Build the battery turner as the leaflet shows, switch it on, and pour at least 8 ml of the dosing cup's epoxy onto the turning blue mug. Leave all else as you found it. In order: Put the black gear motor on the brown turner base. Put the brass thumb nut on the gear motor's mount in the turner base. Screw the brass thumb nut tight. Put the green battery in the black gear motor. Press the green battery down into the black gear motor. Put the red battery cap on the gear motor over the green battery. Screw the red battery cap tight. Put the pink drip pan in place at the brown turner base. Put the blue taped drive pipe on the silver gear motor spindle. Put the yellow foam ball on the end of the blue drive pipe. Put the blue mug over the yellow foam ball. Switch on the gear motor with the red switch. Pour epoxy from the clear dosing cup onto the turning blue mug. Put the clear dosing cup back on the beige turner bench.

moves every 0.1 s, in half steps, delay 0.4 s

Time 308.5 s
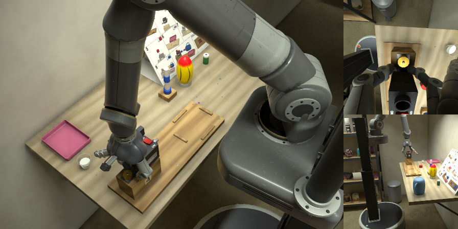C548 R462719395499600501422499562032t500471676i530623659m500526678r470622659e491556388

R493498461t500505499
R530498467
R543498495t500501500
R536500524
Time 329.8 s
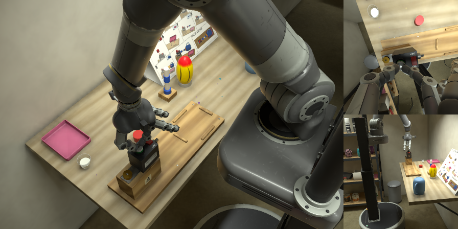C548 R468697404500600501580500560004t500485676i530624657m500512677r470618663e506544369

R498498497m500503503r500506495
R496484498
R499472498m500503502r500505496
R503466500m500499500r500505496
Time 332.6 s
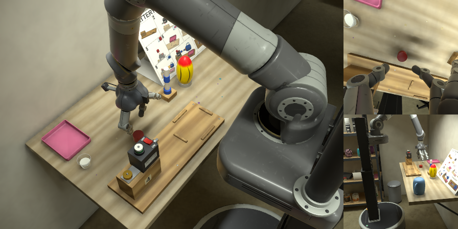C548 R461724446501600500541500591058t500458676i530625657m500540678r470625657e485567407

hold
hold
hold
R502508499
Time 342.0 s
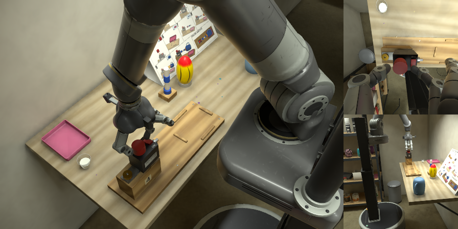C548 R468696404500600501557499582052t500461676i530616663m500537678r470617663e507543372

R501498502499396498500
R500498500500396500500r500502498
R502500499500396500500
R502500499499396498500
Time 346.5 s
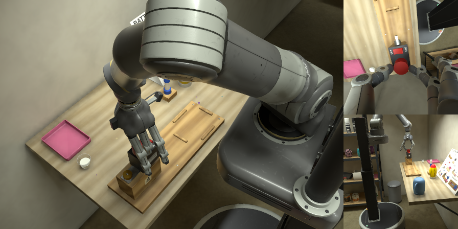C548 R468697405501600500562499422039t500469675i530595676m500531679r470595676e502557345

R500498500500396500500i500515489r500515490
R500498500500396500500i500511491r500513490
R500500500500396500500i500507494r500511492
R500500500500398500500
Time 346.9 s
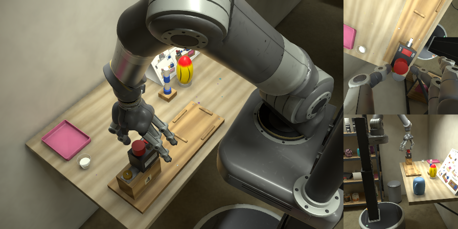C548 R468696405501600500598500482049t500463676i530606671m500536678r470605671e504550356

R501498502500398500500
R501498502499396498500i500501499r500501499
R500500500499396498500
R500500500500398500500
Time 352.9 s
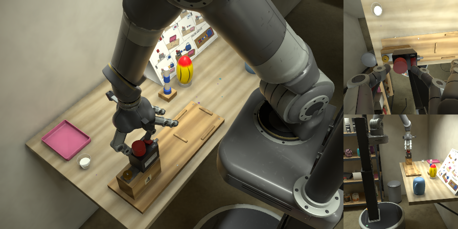C548 R468696404500600501567499575052t500461675i530624658m500537678r470622660e507543369

R502500499500398500500
R502498499500398500500
R500498500500398500500
R501500502499398498500
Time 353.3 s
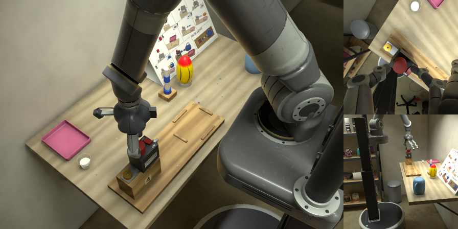C548 R468696404500600501493499600052t500461675i530624657m500537678r470621660e509541379

R501502502499400498500
R500500500499400498500
R500500500500398500500
R500500500498398501500
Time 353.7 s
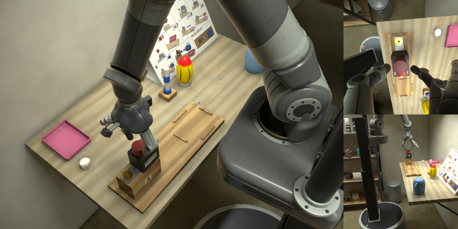C548 R469696404499600501424499565052t500461675i530624657m500537678r470621660e511540387

R500500500500398500500
R501500502500398500500
R500502500499406498500t500503500m500496500r500504497
R500508500499442498500t500511500m500488500
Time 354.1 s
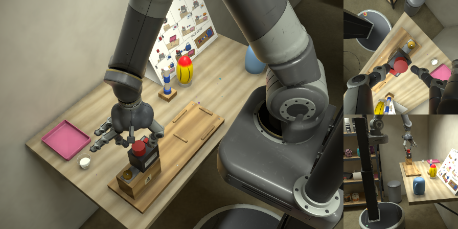C548 R469696404499600500400499491052t500461675i530624657m500537678r470621660e512539394

R500514500500482500500
R499510498t500511500m500494500
R500504500t500498500i500499501m500498499r500499501
R501502502500500500500t500500499i500494505m500494498r500495505
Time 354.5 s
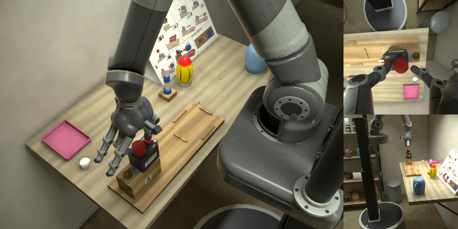C548 R469696405500600499435499424052t500461675i530624657m500536678r470622660e514540402

Rt500502498i500493506m500490496r500493506
Ri500492506m500490497r500492507
R501500502500508500500t500506499i500492506m500488498r500491507
R501500502500542500500i500492506m500490498r500493505
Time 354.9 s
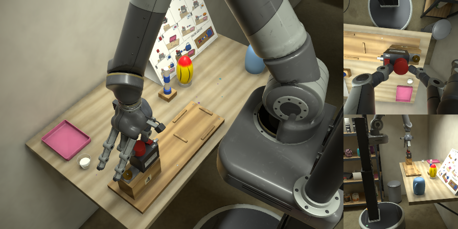C548 R469698405500600499441500419038t500469676i530624657m500530678r470625657e512541403

R501500502500580500500t500505499i500492505r500494504e493498469
R501500502500596500500i500492505r500495503
R500500500500598500500t500504499i500492505m500491498r500495503
R501500502500598500500i500492505r500494503
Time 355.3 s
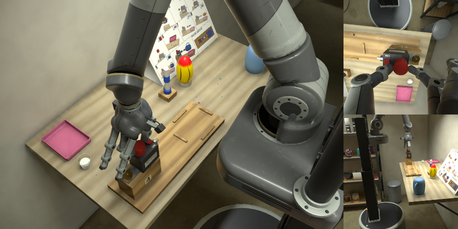C548 R469698405500600499440499420037t500469675i530616664m500529677r470615665e512541403

R501500502500596500500i500492505r500494503
R500500500500596500500i500492504r500494503
R500500500500596500500r500494503
R500500500500596500500
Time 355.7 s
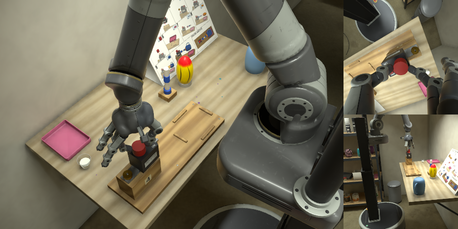C548 R469698404499600499403499474036t500469675i530606670m500529678r470608670e510541396

R500500500502596499500i500497501m500492498r500495502
R501500502502596499500
R500500500500596500500
R501500502500596500500
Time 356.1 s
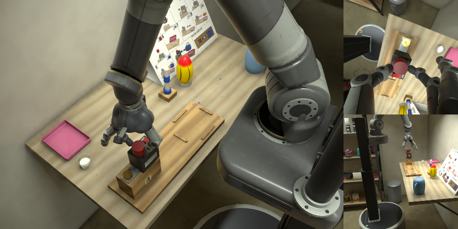C548 R469698404499600500412499547036t500468675i530597675m500528678r470601674e509541390

R500500500500594500500
R497500500501596502500
R500500500500590500500
R500500500500556500500
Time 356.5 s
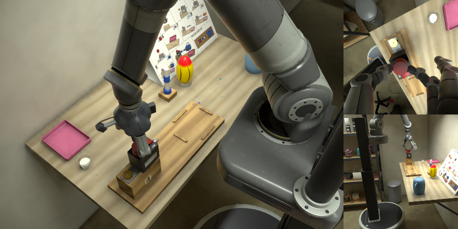C548 R469698404500600500467500595036t500468675i530594676m500528678r470596676e507542382

hold
hold
hold
R502500499500502500500t500512497i500505498m500483495r500504498
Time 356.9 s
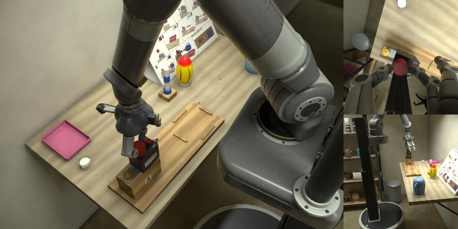C548 R468698404500600500538500593036t500468675i530594676m500528678r470595676e506543374

R502502499500504500500t500520494i500506497m500471489r500505498
R500502500500506500500t500525491i500504498m500463484r500503499
R500502500500510500500t500525491i500499500r500499501
R500500500500528500500t500526491m500463484r500496502e495508479
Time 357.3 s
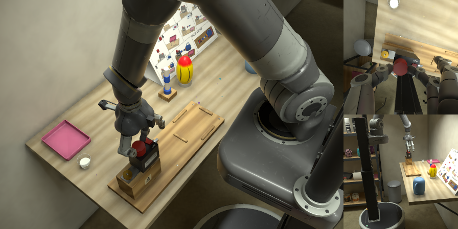C548 R468698404500600501545500589036t500468675i530594676m500527678r470595676e506544373

R500500500500546500500t500525491i500497502e494510470
R500502500500558500500e492510471
R501500502500560500500e493510473
R501502502500540500500e496508483
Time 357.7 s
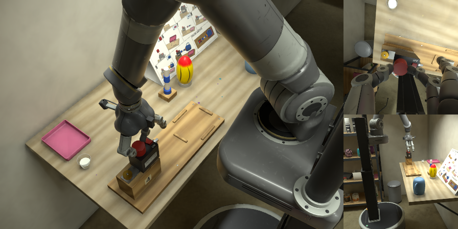C548 R468698404500600501549500587033t500470675i530598674m500527677r470599674e505544373

R505502497
hold
hold
Rt500519494i500499500m500471489r500499500
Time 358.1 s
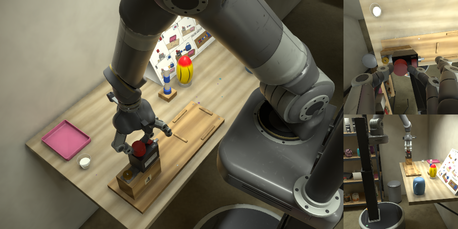C548 R467698405500600501579500562033t500470675i530596676m500526678r470596676e504546366

R505500494t500506498m500490497
Rt500499500i500501500m500501500r500501500
Rt500498500i500501500m500502500r500501500
Rt500497500m500502500
R503498498t500496500m500503500
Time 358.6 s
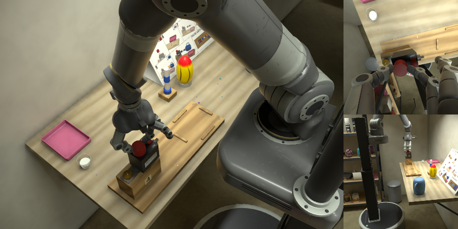C548 R467698405499600501582500557033t500471675i530595676m500526678r470596676e504546366

R501486502t500489500i500514492m500510499r500514492
R500474503i500517490m500509500r500520488
R500468500t500494501i500516490r500520487
R500468497i500516489r500515489
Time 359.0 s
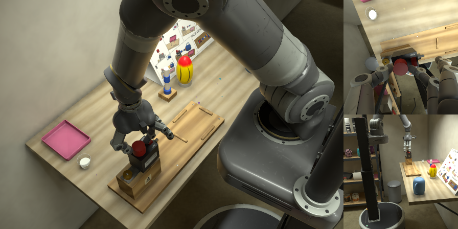C548 R468698404500600501582500557039t500468675i530596676m500530678r470596676e504546365

R500482500i500513490r500510492
Ri500510492r500507494
hold
R500500500i500504496r500502498
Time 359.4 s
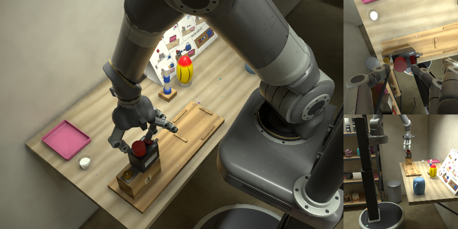C548 R468693404500600501582500557056t500459675i530610668m500538678r470613666e508543365

hold
Rt500493502i500499500m500508502r500496503
Rt500476505i500492506m500524504r500485511
Rt500459502i500482512m500535502r500475517
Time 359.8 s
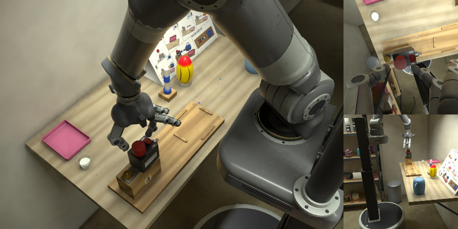C548 R468691404500600501582500557057t500459676i530621660m500539678r470623658e510542364

Rt500456498i500476513m500543498r500474516
Rt500470496r500479511
Rr500488506
Rt500491497i500496501m500506498
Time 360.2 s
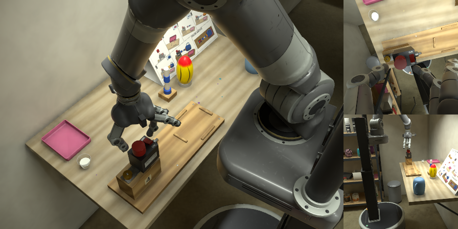C548 R468691404500600501582500557072t500452678i530616664m500547680r470620661e510542364

hold
R498500501t500501499i500495501m500497500r500494501
R489500505i500495500m500495500
R475500513500498500500t500505500i500496500r500495500
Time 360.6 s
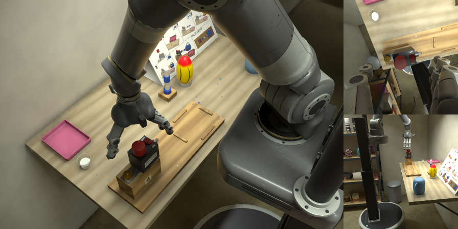C548 R468691404500600501582500557152t500412678i530592678m500589679r470593677e510542364

R456500524500496500500t500504499i500496499m500496499r500496499
R439500535499494498500i500496500m500496500
R424500545500492500500t500503500i500496500m500496500r500497500
R415502552500492500500t500502501i500499500m500499500
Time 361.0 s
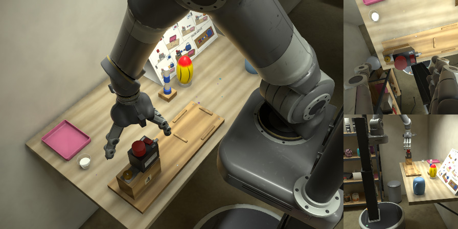C548 R467691405500600501582500557152t500411676i530587679m500587679r470587679e510543364

R412502552500492500500t500511503i500495501m500494501r500494501
R413500551501492502500t500502501i500499500m500499500r500498500
R412496549500492503500t500510502i500494501m500494501r500494501
R413496546500492503500t500497498i500501499m500502499r500502499
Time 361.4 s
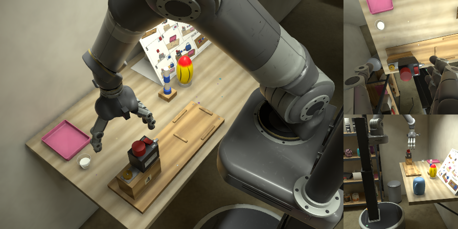C548 R454691412501600501580499560144t500415676i530582678m500582678r470582678e501548366

R414502548501492502500
R418510547501490502500
R425528543500492503500t500497499m500502500r500502500
R433546540500492503500
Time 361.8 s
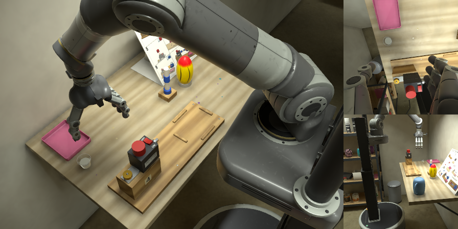C548 R435691423501600501576499565135t500420678i530579679m500578679r470578679e490558372

R439564535500492503500
R446574528500492503500
R450580525500492503500
R448580527500492503500
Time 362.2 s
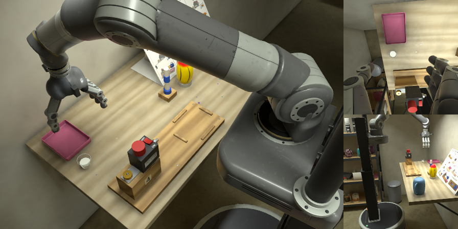C548 R417694433501600501571499570139t500418676i530580678m500580678r470580678e480571380

R450580525502492503500
R454578525502492503500
R465568520
R477554516500496503500
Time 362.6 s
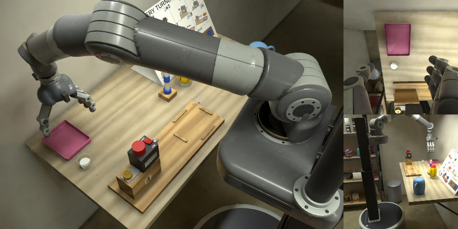C548 R404709440501600500566499575140t500417676i530580678m500581678r470581678e471589389

R487536509
R495518503
R500506500
hold
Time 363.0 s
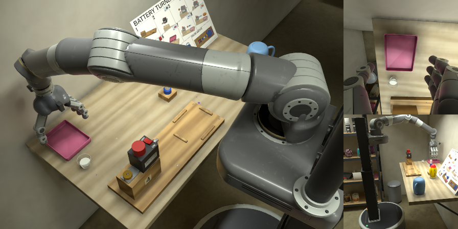C548 R395726445502600501562498578140t500417676i530580678m500581678r470581678e466609398

R500500500
hold
R500502500
R500508500
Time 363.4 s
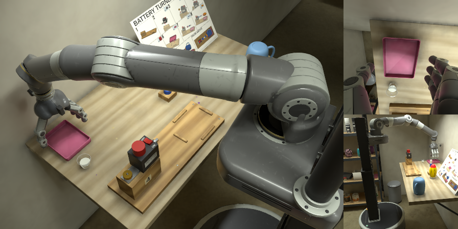C548 R393731446501600501561499579140t500417676i530580678m500581678r470581678e466615400

R501518502
R501530502500502503500
R500540500
R502546499
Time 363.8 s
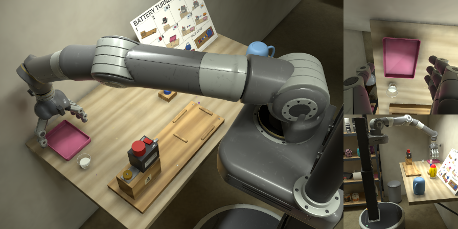C548 R393731446500600501561499579140t500417676i530580678m500581678r470581678e466615400

R500546500t500505500i500495500m500496500r500496500
R501538502t500513500i500487500m500488500r500488500
R501522502i500487500
Ri500487500m500489500r500489500
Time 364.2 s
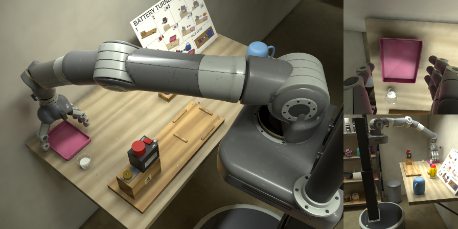C548 R393739447499600500562500578140t500417676i530580678m500581678r470581678e466619402

R500502500t500497500i500494500m500490500r500490500
Rt500492500i500500501m500495500r500495500
Rt500499501i500498501m500501500r500501500
Rt500508502i500496501m500501501r500501501
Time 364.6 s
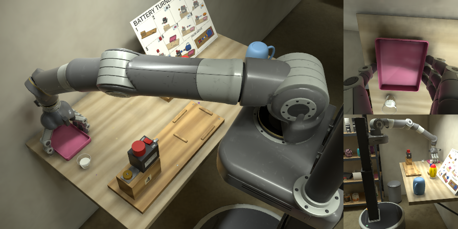C548 R393745447499600500562500578119t500428676i530569678m500570678r470570678e467626403

R500496500t500518501i500489500m500493500r500493500
R501484502t500517501i500489500m500490500r500490500
R500472500i500488500
R499464498t500515501
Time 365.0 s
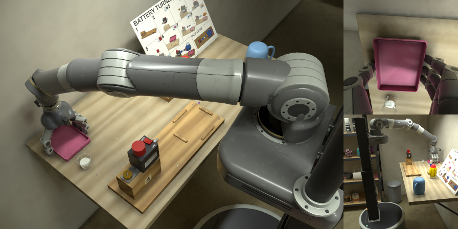C548 R393746447499600500562500578120t500423676i530567678m500566678r470566678e467626403

R502466499
R502478499
hold
R500500500
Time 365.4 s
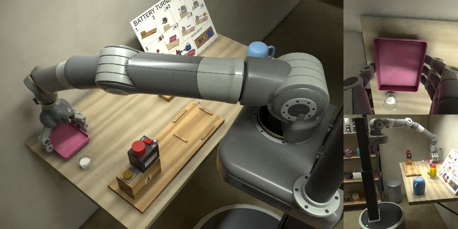C548 R393741447499600500562500578115t500426676i530564678m500564678r470564678e466623402

hold
R501498502
R508488501500504500500
R517476500500510500500
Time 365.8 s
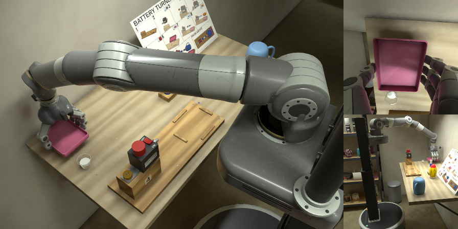C548 R393738446499600501562500578115t500426676i530564678m500564678r470564678e466619401

R533460502500518500500
R548450503499526498500
R565452506499532498500e509426467
R581464507500536497500e512428468
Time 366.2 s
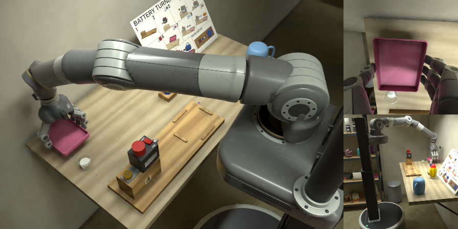C548 R394736447499600501564500577115t500426676i530564678m500564678r470564678e466618401

R592478509500536497500e514434478
R597488510499536498500e516442484
R602496514499536498500
R602498514500536497500
